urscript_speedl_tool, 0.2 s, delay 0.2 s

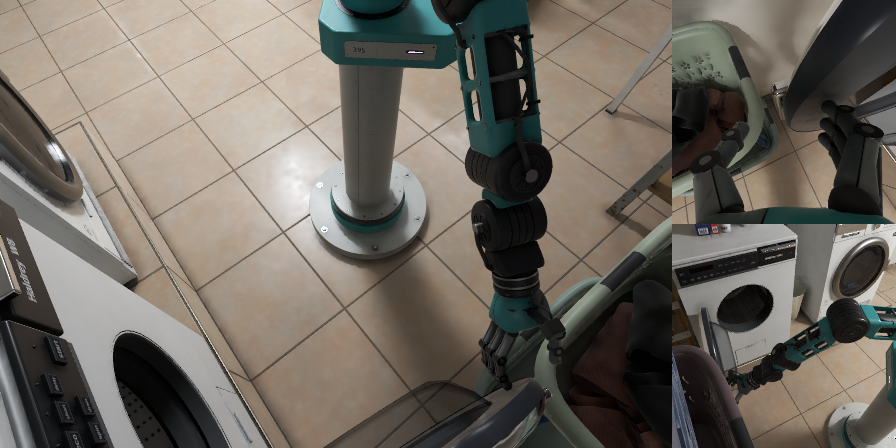R 250 622 97, 19 67 -72, -97 0 -26, 74, tips 0 -44 121, 19 44 123, 0 44 123, -19 44 123. Camera 1405, -5 87 48, 100 5 0

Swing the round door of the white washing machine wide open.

speedl(in_tool([-0.003, -0.003, 0.016, -0.01, -0.07, 0.05]), a=5)
rq_move(78)
set_thumb([0.000, 0.000, 0.000])
set_index([0.000, 0.000, 0.000])
set_middle([0.000, 0.000, 0.000])
set_ring([0.000, 0.000, 0.000])
